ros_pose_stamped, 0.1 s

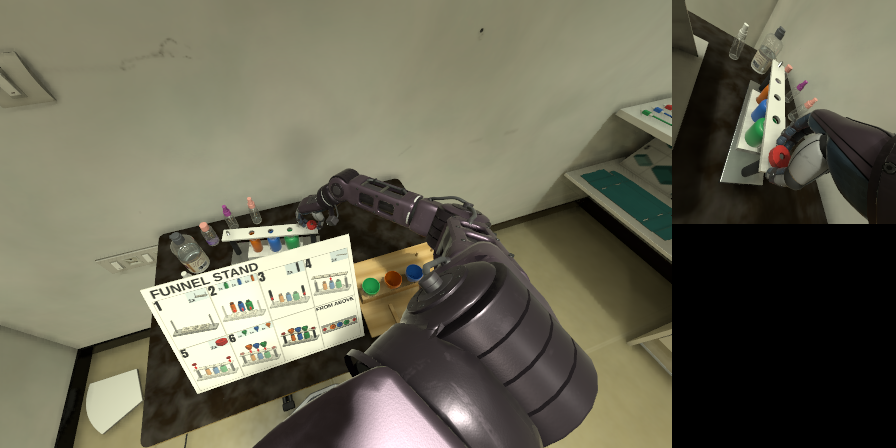R 499 -316 129, -1 -1 -100, 87 48 -1, 30, tips 12 17 104, 19 60 105, 5 59 104, -8 35 47, -18 35 43. Base. Head -42 52. Camera 105 -53 741, 45 -41 -79, -68 -74 0
pose: {position: {x: 0.4995, y: -0.3160, z: 0.1292}, orientation: {x: -0.508, y: -0.861, z: 0.005, w: 0.000}}
gripper: {position: 0.0303}
thumb: {thumb_x: 0.0124, thumb_y: 0.0170, thumb_z: 0.1044}
index: {index_x: 0.0193, index_y: 0.0604, index_z: 0.1050}
middle: {middle_x: 0.0052, middle_y: 0.0595, middle_z: 0.1045}
ring: {ring_x: -0.0076, ring_y: 0.0349, ring_z: 0.0473}
little: {little_x: -0.0180, little_y: 0.0348, little_z: 0.0427}
base: {forward: 0.0000, left: 0.0000, turn_left: 0.000}
head: {pan: -0.741, tilt: 0.914}

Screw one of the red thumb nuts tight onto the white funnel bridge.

pose: {position: {x: 0.5007, y: -0.3174, z: 0.1296}, orientation: {x: -0.292, y: -0.957, z: 0.002, w: 0.004}}
gripper: {position: 0.0211}
thumb: {thumb_x: 0.0123, thumb_y: 0.0231, thumb_z: 0.1044}
index: {index_x: 0.0203, index_y: 0.0563, index_z: 0.1050}
middle: {middle_x: 0.0052, middle_y: 0.0559, middle_z: 0.1054}
ring: {ring_x: -0.0086, ring_y: 0.0339, ring_z: 0.0553}
little: {little_x: -0.0180, little_y: 0.0328, little_z: 0.0497}
base: {forward: -0.0001, left: -0.0001, turn_left: -0.001}
head: {pan: -0.740, tilt: 0.914}
